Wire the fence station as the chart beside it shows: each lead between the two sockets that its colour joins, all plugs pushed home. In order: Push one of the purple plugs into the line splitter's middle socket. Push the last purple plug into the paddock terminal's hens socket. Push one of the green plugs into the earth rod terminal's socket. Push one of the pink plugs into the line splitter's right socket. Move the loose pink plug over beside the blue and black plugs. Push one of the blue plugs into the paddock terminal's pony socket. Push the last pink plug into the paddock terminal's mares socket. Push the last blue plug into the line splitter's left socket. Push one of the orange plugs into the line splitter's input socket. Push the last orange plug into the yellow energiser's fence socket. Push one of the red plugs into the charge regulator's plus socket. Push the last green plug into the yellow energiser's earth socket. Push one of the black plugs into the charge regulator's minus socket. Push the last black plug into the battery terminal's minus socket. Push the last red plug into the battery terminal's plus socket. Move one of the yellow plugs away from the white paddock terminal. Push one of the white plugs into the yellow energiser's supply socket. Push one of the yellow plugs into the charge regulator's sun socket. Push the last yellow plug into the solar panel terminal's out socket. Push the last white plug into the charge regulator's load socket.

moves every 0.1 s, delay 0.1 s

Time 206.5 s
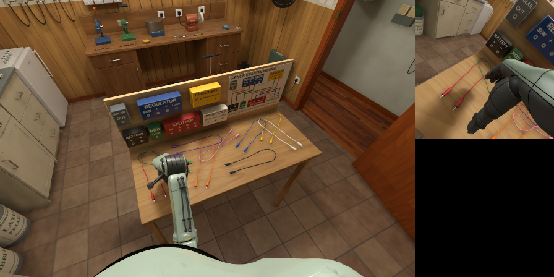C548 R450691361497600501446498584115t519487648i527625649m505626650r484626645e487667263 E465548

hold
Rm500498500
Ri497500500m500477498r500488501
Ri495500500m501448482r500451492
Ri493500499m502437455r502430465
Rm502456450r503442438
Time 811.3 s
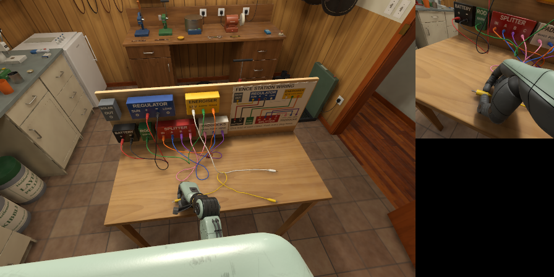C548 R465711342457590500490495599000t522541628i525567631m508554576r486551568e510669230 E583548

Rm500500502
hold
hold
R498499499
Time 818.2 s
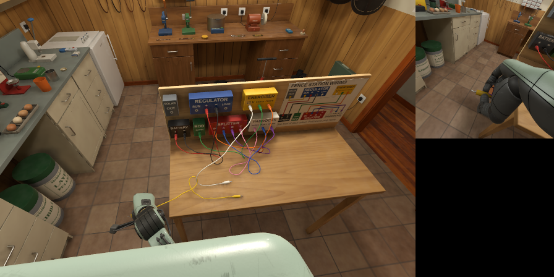C548 R424699322461592496487499599000t523542628i525567631m508554578r486551570e509669235 E583548

hold
hold
hold
hold
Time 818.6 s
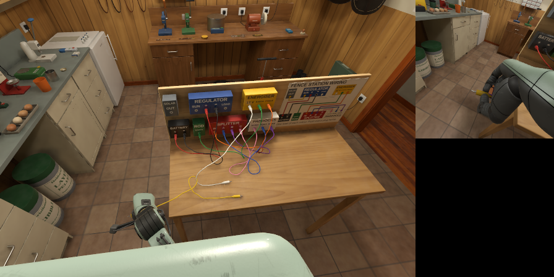C548 R424699322461592496487499599000t523542628i525567631m508554578r486551570e509669235 E583548

hold
hold
R501497501
R502494502
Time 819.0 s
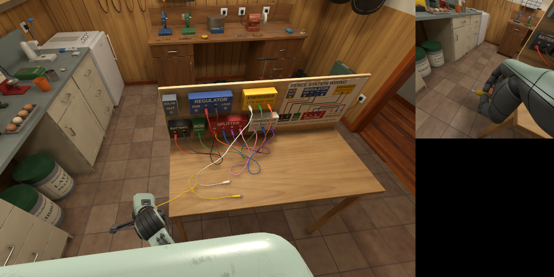C548 R424699322461592496487499599000t523542628i525567631m508554578r486551570e509669235 E583548

R503490504500501500500
R505486506
R507481508501501500500
R508477510501502499500
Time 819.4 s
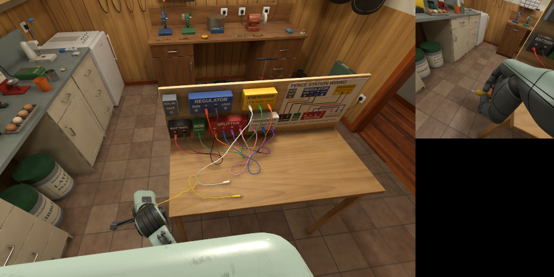C548 R425695324461592496488499599000t523542628i525567631m508554578r486551570e508669236 E583548

R509475511500503499500
R509475512500503500500m500500501
R511476514500502500500
R511476514500502499500
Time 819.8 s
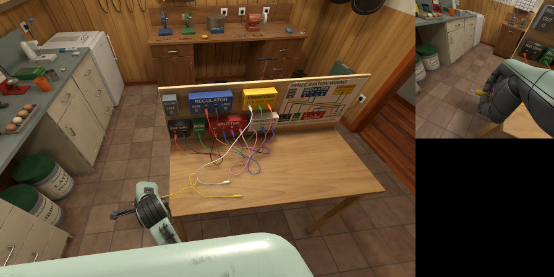C548 R429684329461592498492498600000t523542628i525567631m508554578r486551570e505669240 E583548

R512476514500503499500
R512477515500504500500
R512478516500504500500
R513478517500503499500
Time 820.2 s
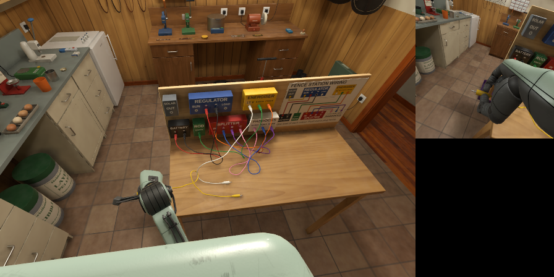C548 R435674335461592500496498600000t523542628i525567631m508554579r486551570e502668247 E583548

R514480517499503499500
R514481518499504500500
R514481519500505500500
R514481520500505500500
